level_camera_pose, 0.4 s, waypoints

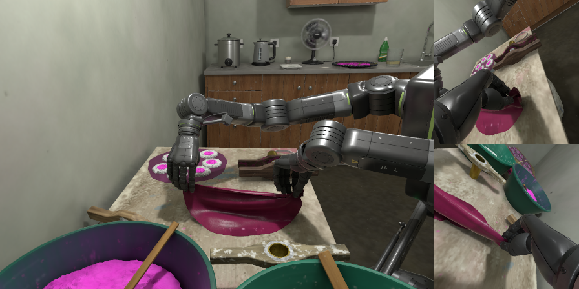R -84 391 694, -6 100 -5, -11 -5 -99, 0, tips 16 37 125, 22 51 126, 4 49 126, -12 47 122, -27 49 109. L 189 391 662, -4 99 13, 25 13 -96, 0, tips 16 -38 126, 21 -52 126, 4 -49 127, -13 -47 122, -27 -49 109. Camera 476, -1 36 93, 100 3 0
R479598423494600495489495401000t500500500i500500500m500500500r500500500l500500500 L547598416496599513525513404000t500500500i500500500m500500500r500500500l500500500

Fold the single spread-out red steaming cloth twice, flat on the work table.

R480610433498600499489499401000t500511497i499492497m500496498 L548610425494598518525519405000t500487496i499506497m500505498r500501500
